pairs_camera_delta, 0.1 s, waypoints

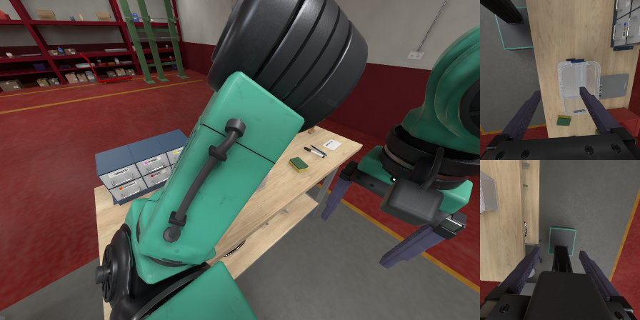R 181 115 254, 0 78 62, 61 50 -62, 80. L 49 -73 528, -5 73 69, -61 -57 55, 80. Camera 621, 0 -78 -63

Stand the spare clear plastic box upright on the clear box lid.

R: position x=+0 y=+0 z=+1 rotation rx=+0.1 ry=+0.0 rz=+0.0 | L: position x=-3 y=+0 z=-5 rotation rx=-0.1 ry=-0.3 rz=+0.3
